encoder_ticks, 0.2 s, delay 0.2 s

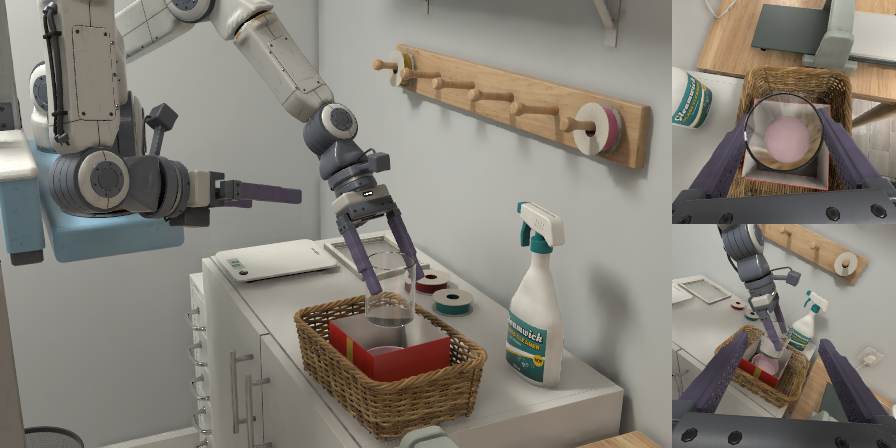R joints 101 25 138 55 83 -2, 443 -387 349, 90 34 -29, 41 -87 26, 80. L joints -49 53 86 69 16 91, 649 -339 188, 17 -59 -79, -96 -27 0, 71. Torso joints 805. Camera 127 -1353 663, 37 87 -33, 92 -39 0
3197,2335,3619,2677,2988,2031,80,1489,2649,3026,2835,2234,3086,71,805

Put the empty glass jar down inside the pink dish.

3197,2335,3620,2677,2988,2031,80,1489,2709,3012,2994,2222,2921,61,805
